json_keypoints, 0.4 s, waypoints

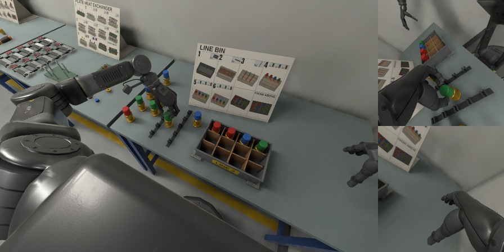R 425 -331 1026, 0 0 -100, 100 1 0, 96, tips 15 -12 123, 21 106 124, 4 106 125, -13 107 122, -28 104 102. L 387 322 945, 0 0 -100, 1 100 0, 41, tips 15 -19 124, 24 -75 126, 6 -75 126, -10 -40 66, -21 -39 60. Base. Head 28 56. Camera 53 33 1476, 49 26 -83, 47 -88 0
{"right": {"points": [424.7, -331.2, 1145.8, 366.6, -331.3, 1025.9, 482.6, -330.4, 1025.8], "thumb": [15.0, -12.0, 123.1], "index": [21.1, 105.7, 124.2], "middle": [4.0, 106.2, 125.3], "ring": [-12.5, 106.7, 121.6], "little": [-28.2, 104.4, 102.2]}, "left": {"points": [387.3, 322.0, 1065.4, 387.2, 353.0, 945.5, 386.6, 291.7, 945.3], "thumb": [15.2, -18.8, 124.4], "index": [23.5, -74.9, 125.6], "middle": [6.1, -75.2, 125.7], "ring": [-10.2, -40.4, 66.5], "little": [-21.2, -38.9, 59.7]}, "base": [0.0, 0.0, 0.000], "head": [0.488, 0.976]}

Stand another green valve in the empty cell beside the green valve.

{"right": {"points": [425.8, -331.1, 1145.6, 367.2, -331.5, 1025.9, 483.2, -330.0, 1025.3]}, "left": {"points": [386.6, 323.6, 1046.4, 387.0, 353.5, 926.3, 386.4, 292.7, 926.6], "thumb": [15.5, -19.2, 124.3], "index": [23.5, -74.3, 125.6], "middle": [6.0, -75.3, 125.7], "ring": [-10.2, -40.5, 66.5], "little": [-21.4, -39.3, 59.3]}, "base": [0.1, 0.0, 0.000]}
